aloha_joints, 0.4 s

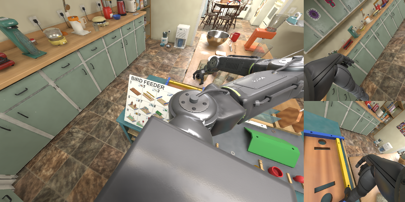R joints 80 135 -108 89 101 -37 -6, 87 -706 116, -10 10 -99, 70 -70 -15, 40, tips 12 3 97, 12 76 98, 6 36 62, -9 34 55, -18 33 50. L joints 91 61 -95 124 43 -56 64, 532 171 236, 25 -7 -97, -93 25 -26, 81, tips 13 10 103, 18 -89 104, 3 -90 105, -11 -90 102, -24 -88 86. Torso joints 798. Base. Head -60 52. Camera 88 -66 601, 31 -53 -79, -87 -50 0
[1.594, 1.073, -1.654, 2.172, 0.757, -0.974, 1.112, 1.00, 0.013, 0.010, 0.103, 0.018, -0.089, 0.104, 0.003, -0.090, 0.105, -0.011, -0.090, 0.102, -0.024, -0.088, 0.086, 1.400, 2.358, -1.883, 1.559, 1.762, -0.645, -0.100, 0.50, 0.012, 0.003, 0.097, 0.012, 0.076, 0.098, 0.006, 0.036, 0.062, -0.009, 0.034, 0.055, -0.018, 0.033, 0.050, 0.798, 0.000, 0.000, 0.000, -1.046, 0.907]

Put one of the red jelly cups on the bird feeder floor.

[1.594, 1.073, -1.654, 2.172, 0.756, -0.974, 1.112, 1.00, 0.013, 0.010, 0.103, 0.018, -0.089, 0.104, 0.003, -0.090, 0.105, -0.011, -0.090, 0.102, -0.024, -0.088, 0.086, 1.416, 2.381, -1.882, 1.566, 1.775, -0.650, -0.154, 0.50, 0.012, 0.003, 0.097, 0.013, 0.075, 0.098, 0.006, 0.037, 0.062, -0.009, 0.034, 0.055, -0.018, 0.033, 0.050, 0.798, 0.000, 0.000, 0.000, -1.044, 0.907]
